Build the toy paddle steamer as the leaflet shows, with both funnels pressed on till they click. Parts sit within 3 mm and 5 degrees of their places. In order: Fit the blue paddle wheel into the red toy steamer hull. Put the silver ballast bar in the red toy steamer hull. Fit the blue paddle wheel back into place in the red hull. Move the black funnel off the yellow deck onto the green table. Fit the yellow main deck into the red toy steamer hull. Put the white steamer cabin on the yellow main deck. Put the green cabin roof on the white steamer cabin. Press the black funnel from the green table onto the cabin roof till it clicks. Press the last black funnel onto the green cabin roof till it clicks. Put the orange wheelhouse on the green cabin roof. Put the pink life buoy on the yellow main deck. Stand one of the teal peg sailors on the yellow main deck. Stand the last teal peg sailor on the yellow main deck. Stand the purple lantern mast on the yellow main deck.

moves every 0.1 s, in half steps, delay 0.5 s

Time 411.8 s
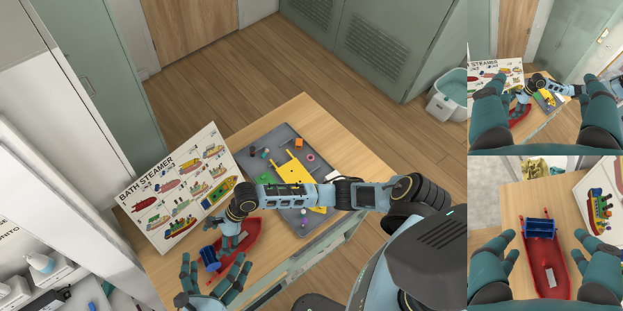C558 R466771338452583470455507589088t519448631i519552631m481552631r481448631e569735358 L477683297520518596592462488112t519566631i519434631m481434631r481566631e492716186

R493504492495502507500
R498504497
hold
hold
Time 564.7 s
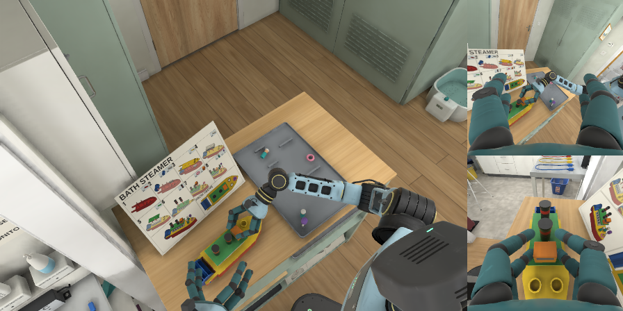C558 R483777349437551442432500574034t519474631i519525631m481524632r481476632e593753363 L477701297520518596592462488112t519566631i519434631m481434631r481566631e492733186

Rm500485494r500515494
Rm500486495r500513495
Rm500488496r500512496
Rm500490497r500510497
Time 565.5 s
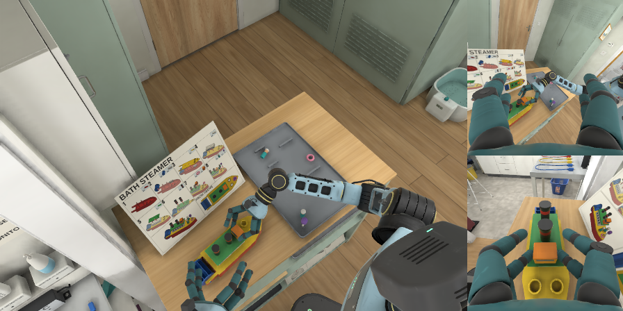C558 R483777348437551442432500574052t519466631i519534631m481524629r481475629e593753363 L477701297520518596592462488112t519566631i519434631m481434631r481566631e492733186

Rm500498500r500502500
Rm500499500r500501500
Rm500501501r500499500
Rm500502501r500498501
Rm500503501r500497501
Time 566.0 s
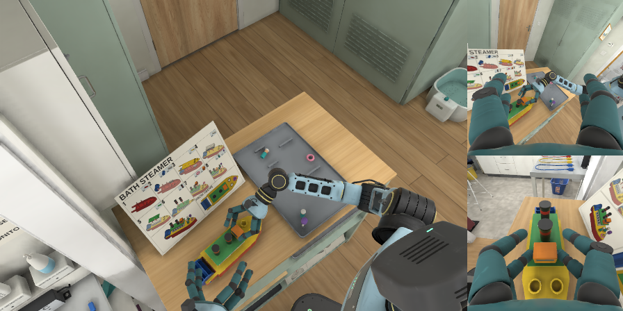C558 R483777349437551442432500574052t519466631i519534631m481525629r481475630e593753363 L477701297520518596592462488112t519566631i519434631m481434631r481566631e492733186

Rm500505501r500494501
Rm500506500r500494500
Rm500505500r500495500
hold
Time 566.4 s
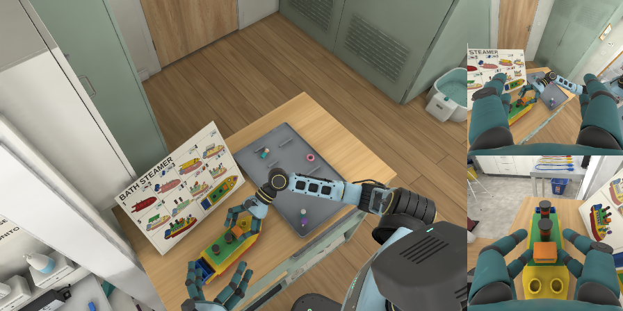C558 R483777349437551442432500574052t519466631i519534631m481526630r481474630e593753363 L477701297520518596592462488112t519566631i519434631m481434631r481566631e492733186

R502496499
R502494499
hold
hold
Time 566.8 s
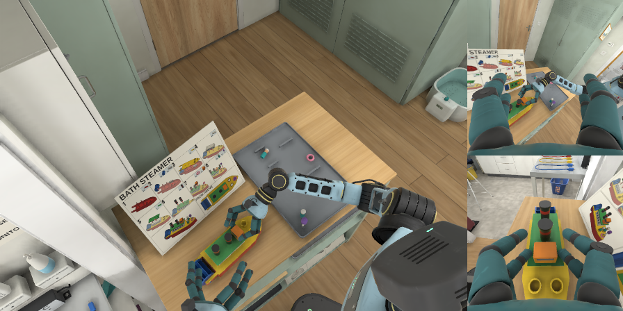C558 R483777349437551442432500574052t519466631i519534631m481531631r481469631e593753363 L477701297520518596592462488112t519566631i519434631m481434631r481566631e492733186

hold
Rm500501500
Rt500495501i500505501m500505501r500495501
Rt500485502i500515502m500516502r500484502
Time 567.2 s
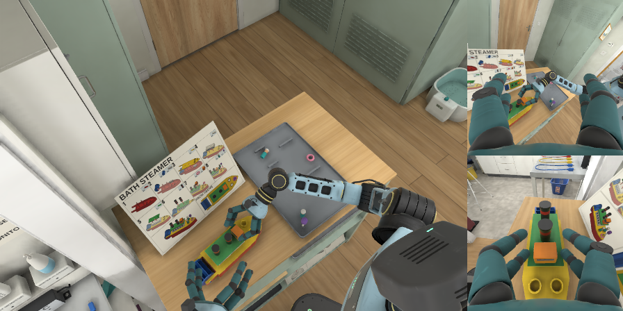C558 R483776349437551442432500574052t519466631i519534631m481533631r481466631e593753364 L477701297520518596592462488112t519566631i519434631m481434631r481566631e492733186

Rt500478501i500525501m500525501r500474501
Rt500475499i500527499m500527499r500473499
Rt500482498
hold
hold
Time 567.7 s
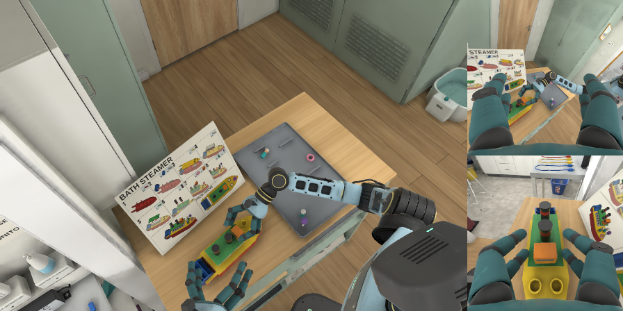C558 R483776349437551442432500574057t519463632i519536632m481536632r481464632e593753364 L477701297520518596592462488112t519566631i519434631m481434631r481566631e492733186

hold
R502486499t500506500i500495500m500495500r500505500
R505476504t500512500i500489500m500489500r500511500
R520466523502502496500i500489500m500489500r500511500
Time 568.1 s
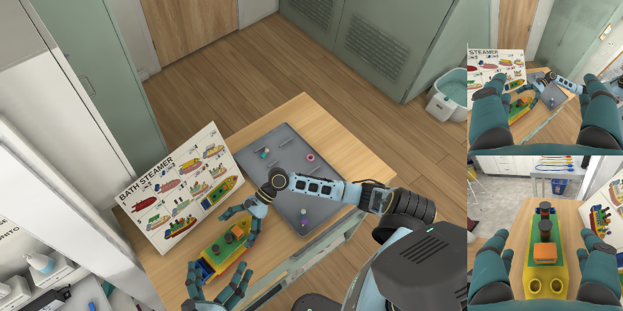C558 R483776349437551442432500574112t519435632i519563632m481563632r481436632e593753364 L477701297520518596592462488112t519566631i519434631m481434631r481566631e492733186

R539466545504506495500t500510499i500490499m500490499r500510499
R562476568505508493500t500511499i500490499m500490499r500510499
R576490586507510492500t500511496i500490498m500490498r500511497
R584502595507510492500t500513488i500489491m500489491r500512490
R586510599508510491500t500517483i500486486m500486486r500516485
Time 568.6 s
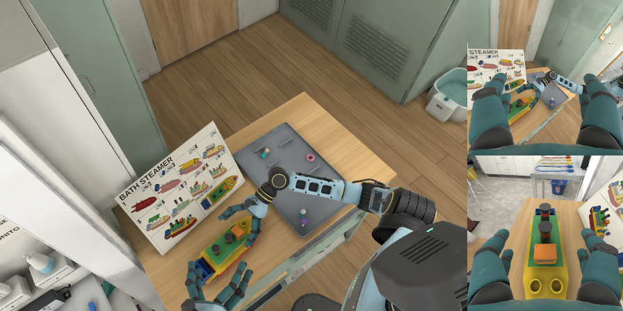C558 R483774349437551442432500574104t519440632i519560632m481560632r481440632e593752364 L477701297520518596592462488112t519566631i519434631m481434631r481566631e492733186

R586516599508510491500t500514485i500484483m500484483r500515484
R586520599507510489500t500503497i500491494m500491494r500508495
R586520599507510489500t500507497i500485494m500485494r500514494
R586520599507510489500t500501499i500499499m500499499r500501499
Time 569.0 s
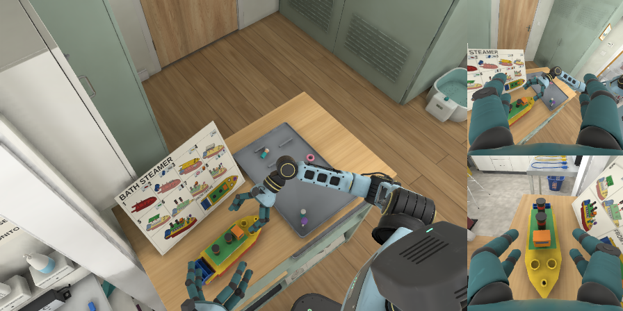C558 R492770359436555446436500576076t519455630i519547631m481547631r481453631e600749368 L477701297520518596592462488112t519566631i519434631m481434631r481566631e492733186

R586522599507510489500t500510494i500488494m500488494r500512494
R586522599507510489500t500499498i500502496m500502496r500498497
R586522599507512489500t500504497i500493495m500493495r500507495
R586522599507512487500t500499499i500502497m500502497r500498497
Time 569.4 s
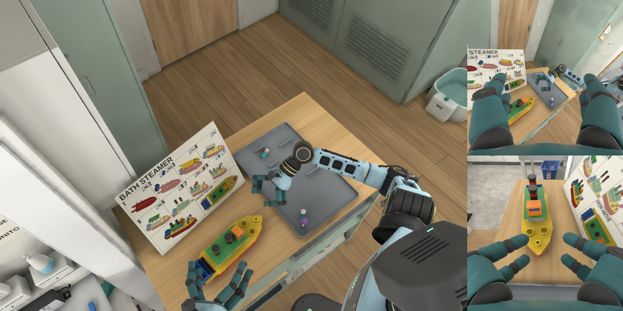C558 R506773376436561453440500580043t519471614i519531616m481531616r481470616e611743370 L477701297520518596592462488112t519566631i519434631m481434631r481566631e492733186

R586524599507512487500t500497501i500505500m500504500r500495500
R586524599507510487500i500506501m500506501
R586524599507510487500
R585524597507510489500
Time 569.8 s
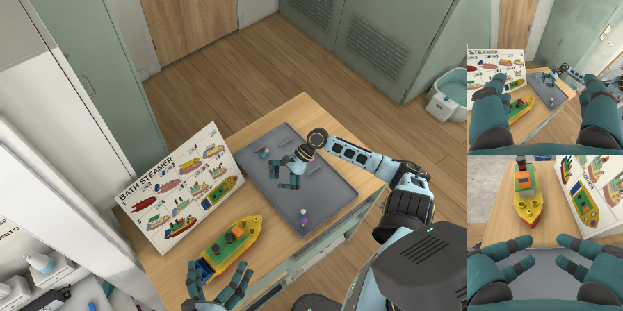C558 R522777395437567460446500584030t519476611i519523612m481523612r481477612e618738371 L477701297520518596592462488112t519566631i519434631m481434631r481566631e492733186

R577524587507510489500t500499500
R566524575506510490500
R553524557504508491500
R541522544505506493500
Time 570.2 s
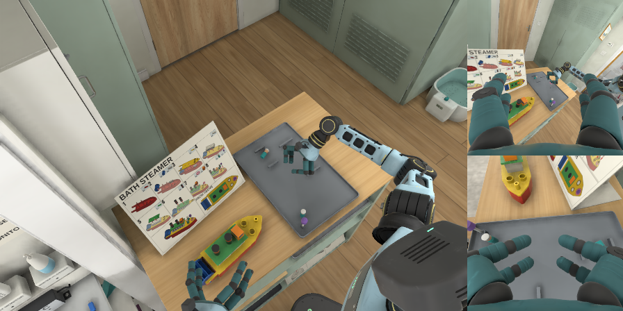C558 R534780410439571465451500587035t519474611i519526611m481525611r481475611e620736373 L477701297520518596592462488112t519566631i519434631m481434631r481566631e492733186

R526516526
R514510513
hold
R502502499
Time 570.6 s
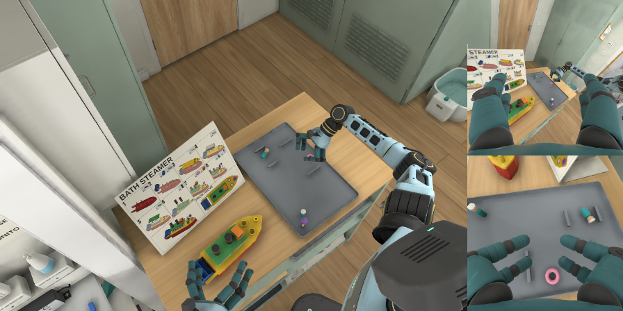C558 R547784425441576471456500590038t519473611i519527611m481527611r481473611e619733376 L477701297520518596592462488112t519566631i519434631m481434631r481566631e492733186

hold
hold
hold
hold
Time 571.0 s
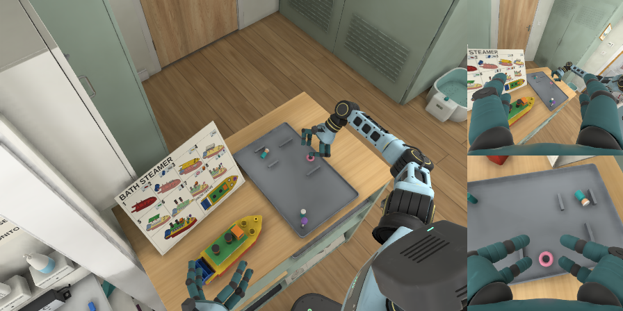C558 R552787431443578473458500591038t519473611i519527611m481527611r481473611e617732378 L477701298520518596592462488112t519566631i519434631m481434631r481566631e492733186

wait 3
R501506497
R499516498
R499530498
R500538500
R500546500
R499546498
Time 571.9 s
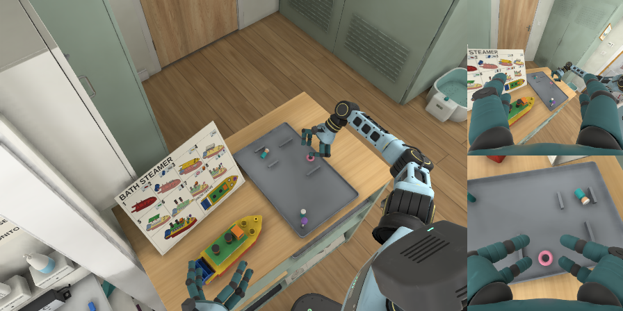C558 R552788431443578474458500591038t519473611i519527611m481527611r481473611e617732378 L477701297520518596592462488112t519566631i519434631m481434631r481566631e492733186

R501540497
R501532497
R501522497
R501514497
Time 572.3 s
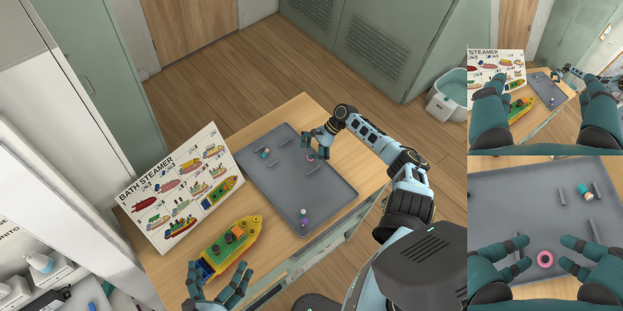C558 R552793431443578474458500591038t519473611i519527611m481527611r481473611e615733378 L477701297520518596592462488112t519566631i519434631m481434631r481566631e492733186

R502506499
hold
hold
hold
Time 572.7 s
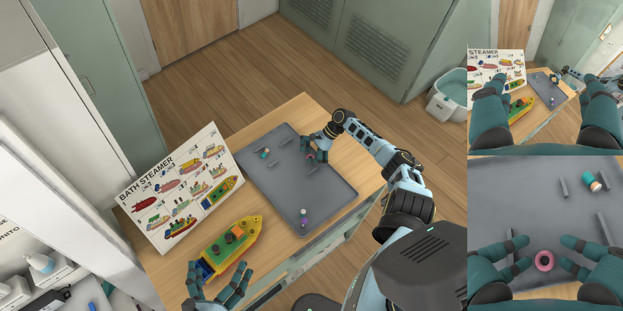C558 R552800432443578473458500591038t519473611i519527611m481527611r481473611e611735378 L477701297520518596592462488112t519566631i519434631m481434631r481566631e492733186

Rt500510498i500490498m500490498r500510498
R501498497
hold
Rt500506499i500494499m500499499r500501499
Rt500502498i500498498m500497498r500503498
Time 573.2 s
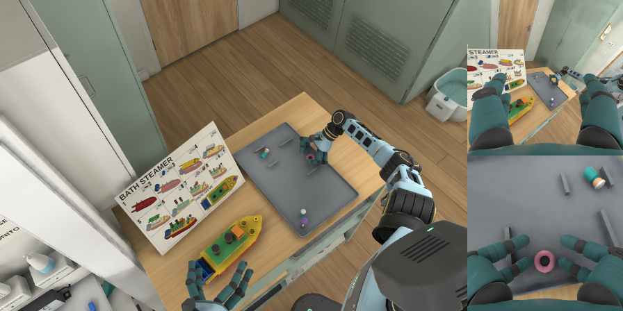C558 R552802432443578474458500591038t519473611i519527611m481527611r481473611e610736378 L477701297520518596592462488112t519566631i519434631m481434631r481566631e492733186

Rt500503498i500496497m500494497r500506497
Rt500503498i500494497m500492496r500508496
Rt500503498i500494497m500491496r500509496
Rt500502499i500496498
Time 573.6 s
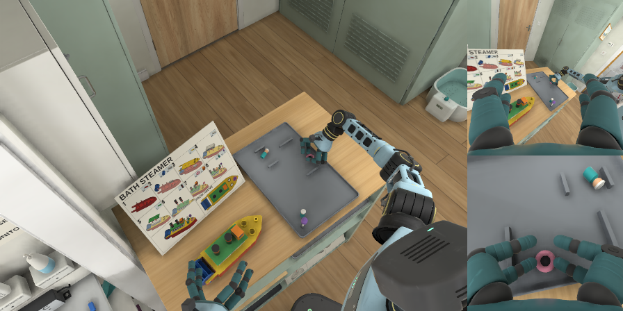C558 R552801432443578474458500591019t519482610i519518609m481519610r481481610e610736378 L477701297520518596592462488112t519566631i519434631m481434631r481566631e492733186

hold
Rm500491495
hold
hold
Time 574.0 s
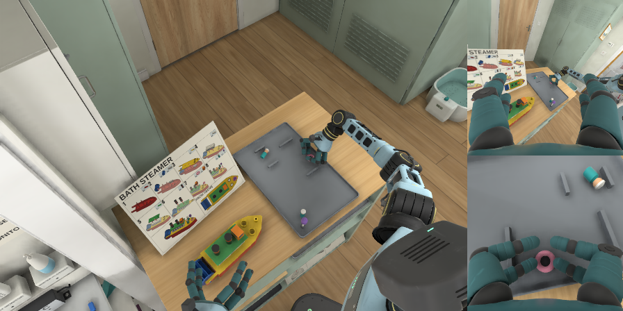C558 R552801432443578474458500591010t519487607i519513607m481519609r481481609e610736378 L477701297520518596592462488112t519566631i519434631m481434631r481566631e492733186

R501486497
R497470495500502500500
R483454478500504500500t500501500i500499500m500490495r500509495
R464448453500506500500r500509495e548494480
R443450427498510501500t500501500e551500469
R427456408498514501500t500497503i500505504m500496500r500504500e547506464
R417466398498516501500i500505504m500495499r500505499e535512464
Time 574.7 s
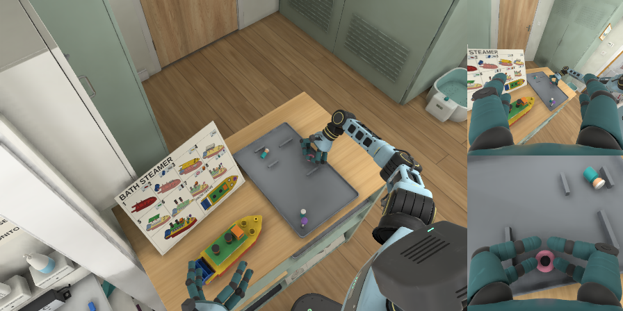C558 R552801431443578474458500591006t519488606i519510605m481518609r481482609e611736378 L477701297520518596592462488112t519566631i519434631m481434631r481566631e492733186

R414472392499516503500m500494498r500506498e525514467
R411476392499516503500r500507497
R411478392499516503500m500493497
R411480392499516503500m500492496r500508496
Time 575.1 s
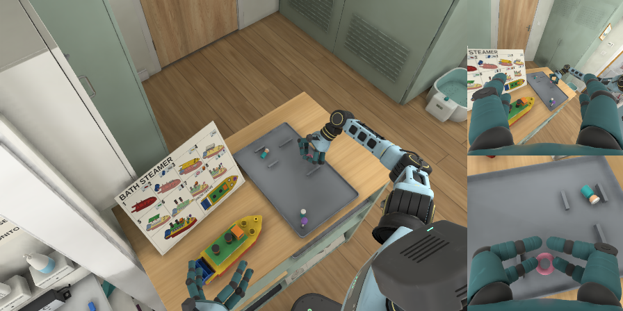C558 R547794426443579476461500592004t519489606i519509605m481518610r481482610e618735375 L477701298520518596592462488112t519566631i519434631m481434631r481566631e492733186

R413482391499518503500m500491496r500508496
R411484392499518503500m500491495r500509495
R411484392499518503500m500490494r500510495
R411484392499516503500r500511494
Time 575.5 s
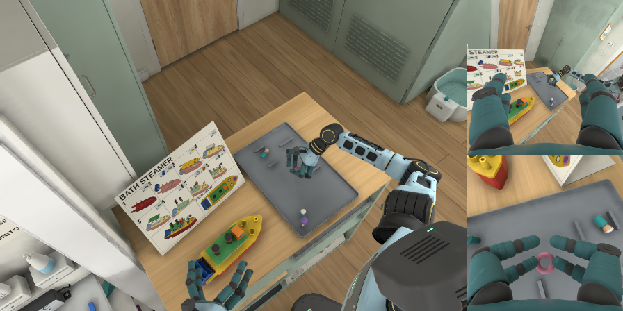C558 R532789409441579482470500595012t519486609i519514609m481518611r481482611e623737370 L477701297520518596592462488112t519566631i519434631m481434631r481566631e492733186

R412486393499516503500m500489493
R420488403499514503500m500488492r500512493
R429492416501514502500r500512492
R444496433501510502500m500487491
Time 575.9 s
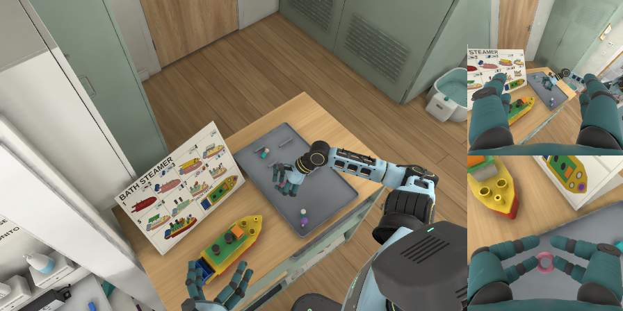C558 R518786391440579488480500598012t519486609i519514609m481518612r481482611e621740368 L477701297520518596592462488112t519566631i519434631m481434631r481566631e492733186

R459502447501508502500r500513491
R475504468m500486490
R487506482498502501500m500486489r500514490
Rm500485489r500515489
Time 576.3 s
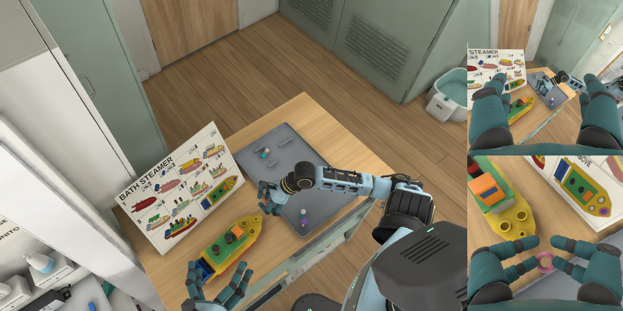C558 R503784374438579493490500599012t519486609i519514609m481518612r481483611e612747364 L477701297520518596592462488112t519566631i519434631m481434631r481566631e492733186

Rm500484488
Rm500484487r500516488
Rm500483487r500516487
Rm500483486r500517487
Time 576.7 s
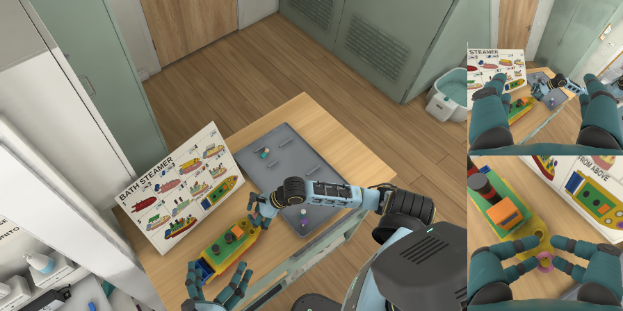C558 R495784364438578497495499600012t519486609i519514609m481518612r481482611e604753360 L477701297520518596592462488112t519566631i519434631m481434631r481566631e492733186

Rm500482485r500517486
Rr500518485
Rm500482484
R503500501m500481484r500519484
Rm500481483r500519483
Rr500520483
Rm500480482r500520482
Rm500479481r500520481
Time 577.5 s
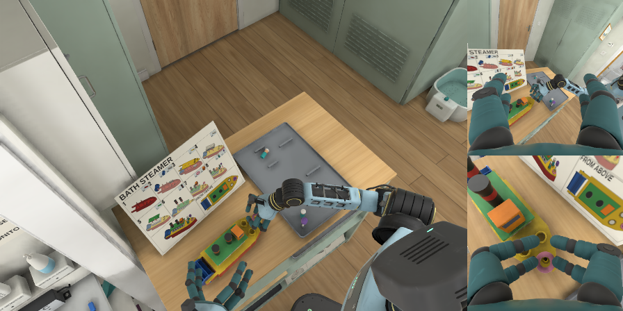C558 R494785364438578497495500600012t519486609i519514609m481518611r481482611e604753359 L477701297520518596592462488112t519566631i519434631m481434631r481566631e492733186

Rr500521481
Rm500479480r500521480
R500500500r500522480
R498504501m500478479r500522479
R497508499m500478478r500522478
R497510499m500477478r500523478
R500512500501500502500m500477477r500523477
R502512499r500524477
R503514501m500476477
R502514499
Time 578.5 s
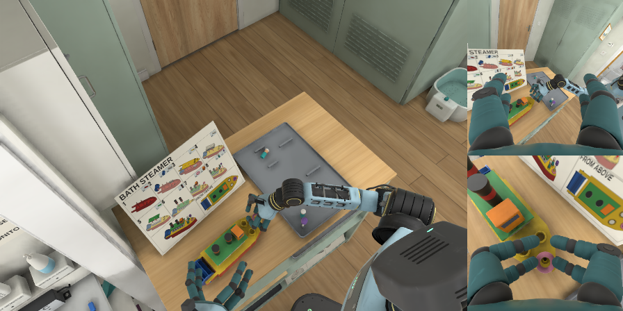C558 R494785364438578497495500600012t519486609i519514609m481518611r481482611e604753359 L477701297520518596592462488112t519566631i519434631m481434631r481566631e492733186

R502514499m500475476r500525476
R502512499
R502512499
R502514499m500475475r500526475
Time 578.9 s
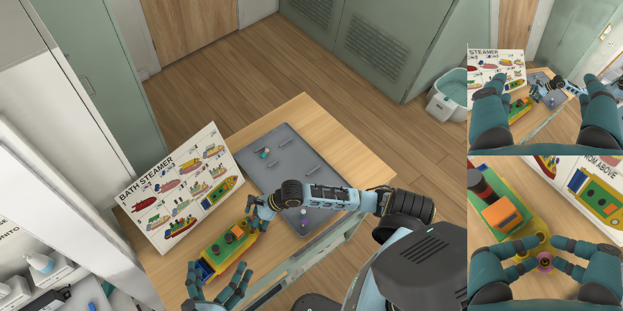C558 R493787364437578497495500600012t519486609i519514609m481518611r481482611e604754359 L477701297520518596592462488112t519566631i519434631m481434631r481566631e492733186

R502512499m500474475
R502510499
R502508499
hold
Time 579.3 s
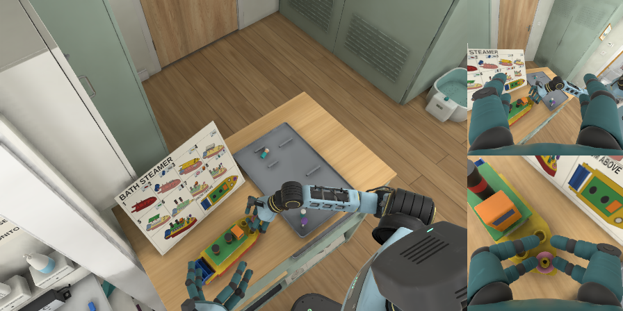C558 R493790364437578497495500600012t519486609i519514609m481518611r481482611e604754358 L477701297520518596592462488112t519566631i519434631m481434631r481566631e492733186

R502498499
hold
hold
hold
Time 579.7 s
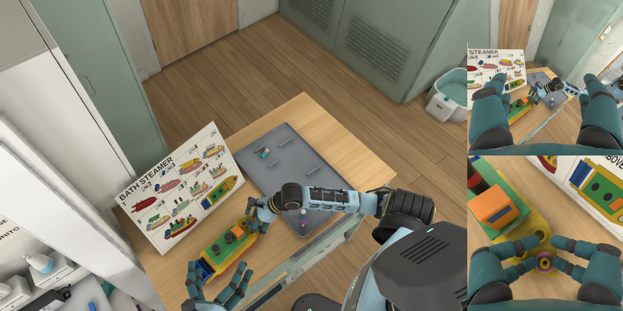C558 R493792364437578497495500600012t519486609i519514609m481518611r481482611e604754358 L477701297520518596592462488112t519566631i519434631m481434631r481566631e492733186

hold
hold
Rt500490500i500510500m500482479r500518479
R503500501t500488502i500512502m500485483r500516483
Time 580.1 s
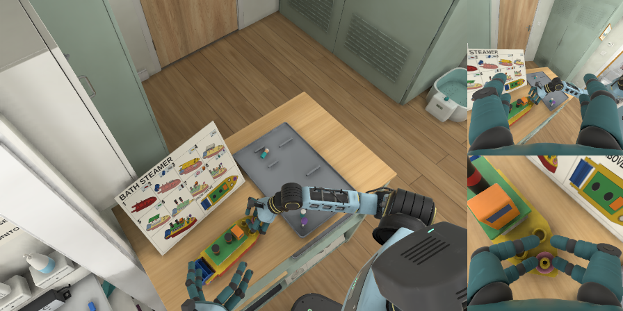C558 R493792364437578497495500600012t519486609i519514609m481518611r481482611e604754358 L477701297520518596592462488112t519566631i519434631m481434631r481566631e492733186

Rt500490501m500486483r500514483
Rm500487486r500513486
Rm500488488r500513487
Rm500490491r500512489
Ri500501500m500491492r500511490
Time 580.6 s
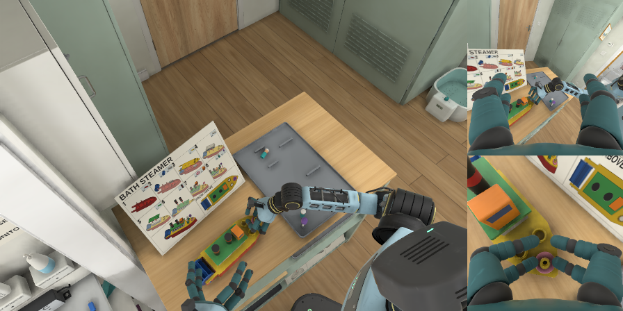C558 R493792364437578497495500600016t519483610i519516609m481518611r481482611e604754358 L477701297520518596592462488112t519566631i519434631m481434631r481566631e492733186

Rm500492494r500510492
Rm500493495r500509493
Rm500495496r500508494
Rm500496498r500506496
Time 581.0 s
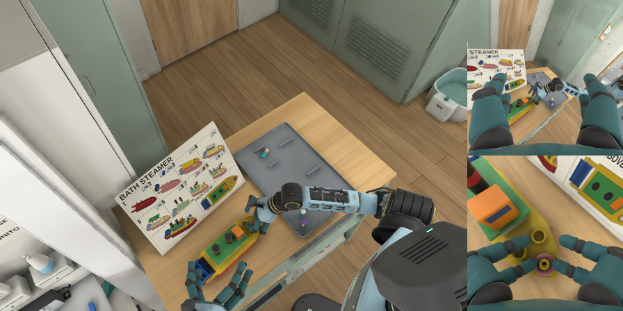C558 R493792364437578497495500600036t519474611i519525611m481517606r481481608e604754358 L477701297520518596592462488112t519566631i519434631m481434631r481566631e492733186

Rm500497499r500505497
Rm500499500r500504498
Rm500500501r500502499
Rm500501501r500501500
